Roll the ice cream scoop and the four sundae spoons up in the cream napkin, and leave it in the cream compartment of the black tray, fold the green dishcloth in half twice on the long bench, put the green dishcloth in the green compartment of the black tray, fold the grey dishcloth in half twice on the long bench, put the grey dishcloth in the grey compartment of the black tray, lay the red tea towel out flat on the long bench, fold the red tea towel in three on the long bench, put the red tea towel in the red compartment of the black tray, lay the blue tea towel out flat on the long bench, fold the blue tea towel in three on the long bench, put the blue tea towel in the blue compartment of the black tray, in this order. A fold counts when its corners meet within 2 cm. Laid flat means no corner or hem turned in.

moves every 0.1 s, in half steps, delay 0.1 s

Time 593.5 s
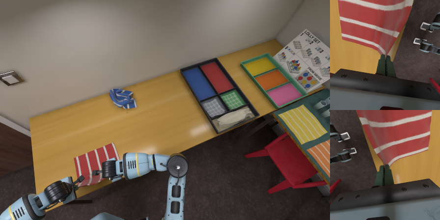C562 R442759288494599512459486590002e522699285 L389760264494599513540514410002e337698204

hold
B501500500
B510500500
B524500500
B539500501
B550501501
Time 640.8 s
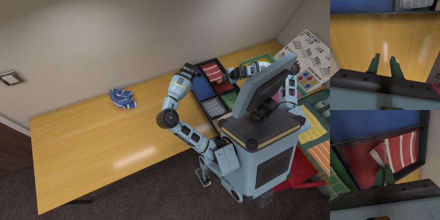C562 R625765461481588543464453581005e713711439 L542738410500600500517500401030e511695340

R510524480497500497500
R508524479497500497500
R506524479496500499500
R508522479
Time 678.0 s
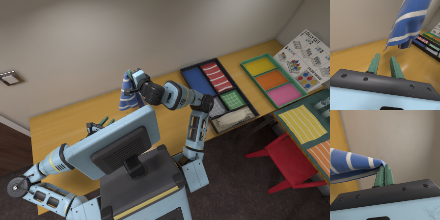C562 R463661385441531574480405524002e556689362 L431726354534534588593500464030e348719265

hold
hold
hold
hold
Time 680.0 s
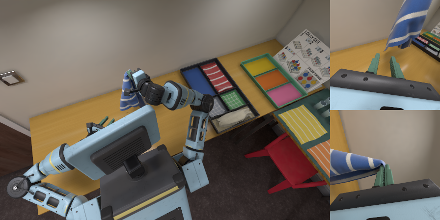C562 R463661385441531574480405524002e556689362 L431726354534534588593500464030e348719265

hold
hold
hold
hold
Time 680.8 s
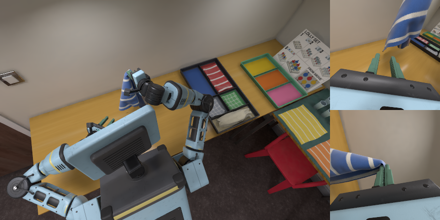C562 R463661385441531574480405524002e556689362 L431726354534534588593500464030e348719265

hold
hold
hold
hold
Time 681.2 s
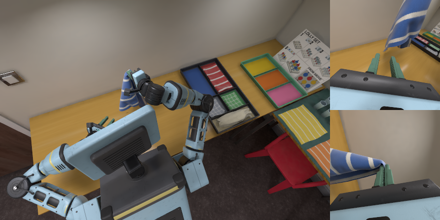C562 R463661385441531574480405524002e556689362 L431726354534534588593500464030e348719265

hold
hold
hold
hold
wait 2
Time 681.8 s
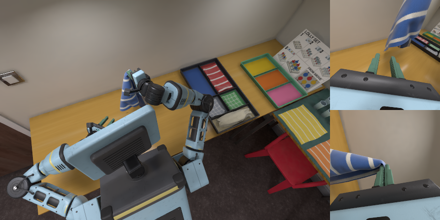C562 R463661385441531574480405524002e556689362 L431726354534534588593500464030e348719265

hold
hold
hold
hold
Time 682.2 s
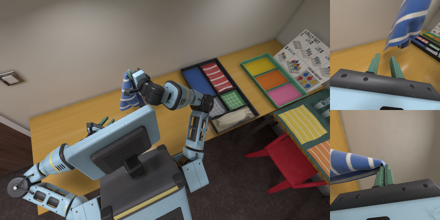C562 R463661385441531574480405524002e556689362 L431726354534534588593500464030e348719265

hold
hold
R500500500496504500500
R500500500489510500500
R500502500482516502500
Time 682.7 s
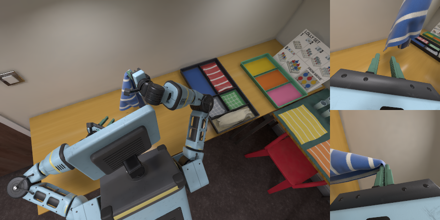C562 R463661385441532575481405525002e555689362 L431726354534534588593500464030e348719265

R501504498478520502500
R501504498476522501500
R501504498476522501500
R501504498476522501500
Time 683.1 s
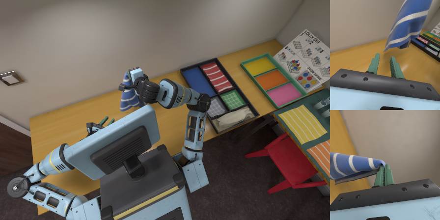C562 R463662385452543576486410542002e549684360 L431726354534534588593500464030e348719265

R503502499476522501500
R501502498477522499500
R500502500478522502500
R498502499479522509500
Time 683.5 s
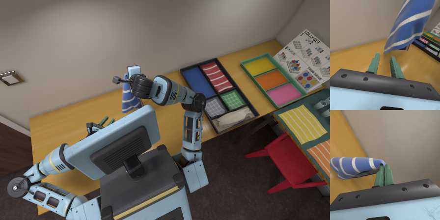C562 R464662384464557574495420559002e542680357 L431726354534534588593500464030e348719265

R500502500483522515500
R502502501486522518500
R500502500486522520500
R500500500486522520500
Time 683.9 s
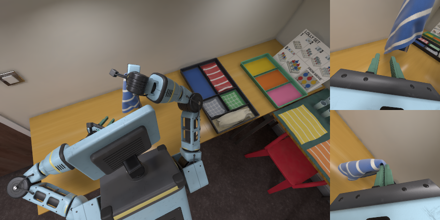C562 R464663384470563571513429569002e538678356 L431726354534534588593500464030e348719265

R500500500486522520500
R502500501486522520500
R502502501484522519500
R500502500486522520500
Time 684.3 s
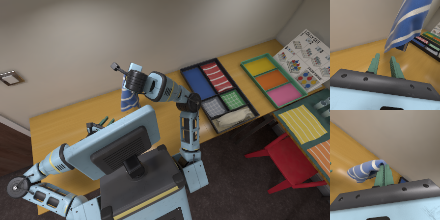C562 R464663385472567569536441572002e536678356 L431726354534534588593500464030e348719265

R498502499486522520500
R500502500486522518500
R499502502486522518500
R499500502486522520500
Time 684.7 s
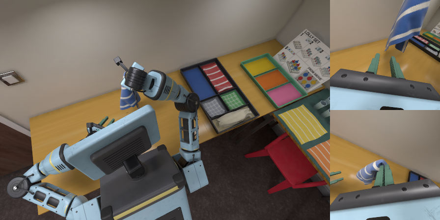C562 R464663384473570566555455570002e534678355 L431726354534534588593500464030e348719265

R500500500486522520500
R502500501486522520500
R500500500486522518500
R501500498488524519500
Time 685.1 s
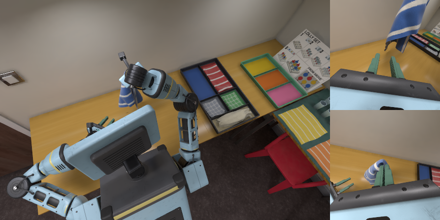C562 R464663385473573562572472564002e533678355 L431726354534534588593500464030e348719265

R501500498490524520500
R500500500490524520500
R500500500490524520500
R500500500490526520500
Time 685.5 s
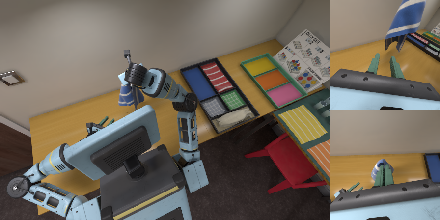C562 R464664384473575561585489551002e532678355 L431726354534534588593500464030e348719265

R501500498490526520500
R501500498490524520500
R498500499491524518500
R497500501491524518500
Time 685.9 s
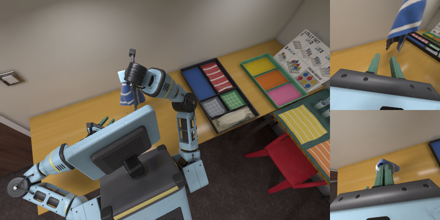C562 R464664384473575560594506534002e531679356 L431726354534534588593500464030e348719265

R498500499490524520500e501496498
R500500500490524520500
R500498500490526520500
R500500500490526520500
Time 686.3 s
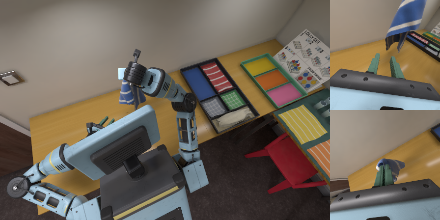C562 R464664384474576560596521516002e531678355 L431726354534534588593500464030e348719265

R500500500491524518500
R501500503492518514500e503496497
R500500500494514510500
hold
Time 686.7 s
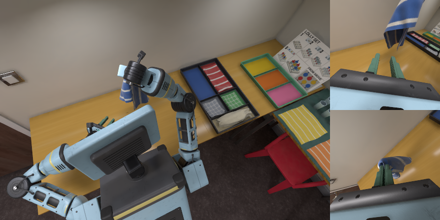C562 R463664384474576559594534497002e530678355 L431726354534534588593500464030e348719265

R500500500499502502500
hold
R500500500
hold
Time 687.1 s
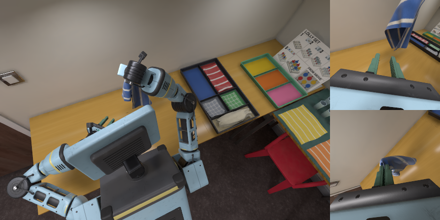C562 R464664385474577559593537493002e531678355 L431726354534534588593500464030e348719265

hold
hold
R501500498
hold
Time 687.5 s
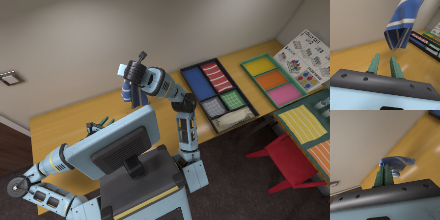C562 R464664384474577559593537493002e530678355 L431726354534534588593500464030e348719265

hold
hold
hold
hold
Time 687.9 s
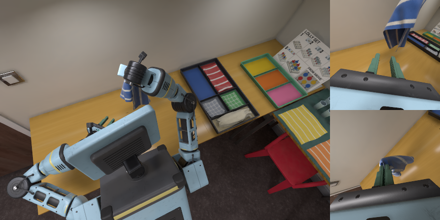C562 R464664384474577559593537493002e531678355 L431726354534534588593500464030e348719265

hold
hold
hold
hold
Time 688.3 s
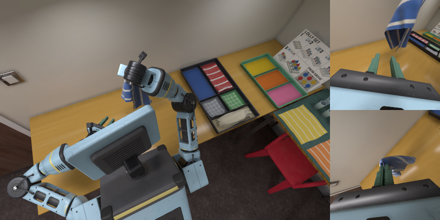C562 R464664384474577559593537493002e531678355 L431726354534534588593500464030e348719265

hold
hold
hold
hold
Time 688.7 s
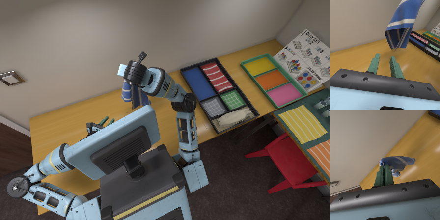C562 R464664384474577559593537493002e531678355 L431726354534534588593500464030e348719265

hold
hold
hold
hold
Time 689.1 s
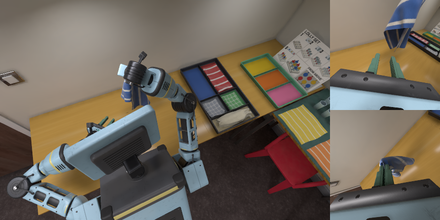C562 R464664384474577559593537493002e531678355 L431726354534534588593500464030e348719265

hold
hold
hold
hold
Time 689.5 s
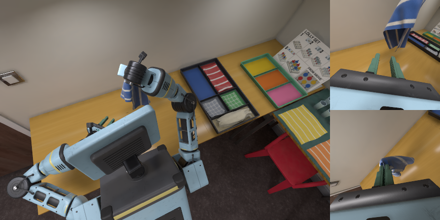C562 R464664384474577559593537493002e531678355 L431726354534534588593500464030e348719265

hold
hold
hold
hold
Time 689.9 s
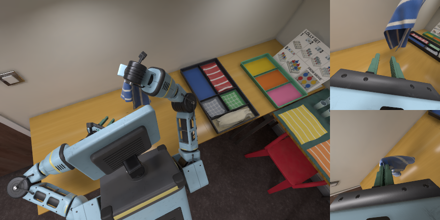C562 R464664384474577559593537493002e531678355 L431726354534534588593500464030e348719265

hold
hold
hold
hold
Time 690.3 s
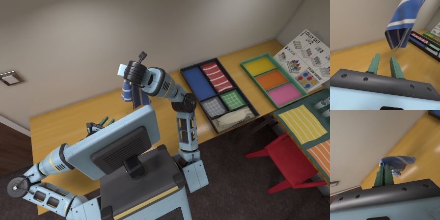C562 R464664384474577559593537493002e531678355 L431726354534534588593500464030e348719265

hold
hold
hold
hold
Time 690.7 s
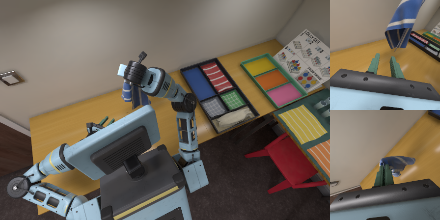C562 R464664384474577559593537493002e531678355 L431726354534534588593500464030e348719265

hold
hold
hold
hold
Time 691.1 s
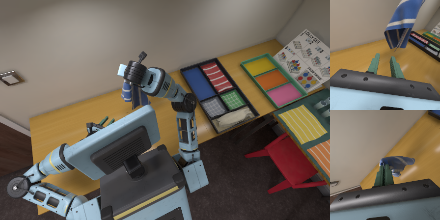C562 R464664384474577559593537493002e531678355 L431726354534534588593500464030e348719265

hold
hold
hold
hold
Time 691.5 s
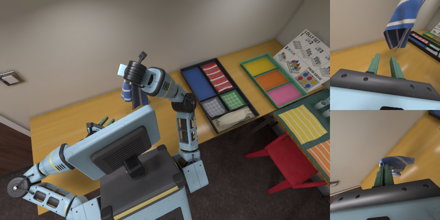C562 R464664384474577559593537493002e531678355 L431726354534534588593500464030e348719265

hold
hold
hold
hold
R497500501 L504496500502494501500
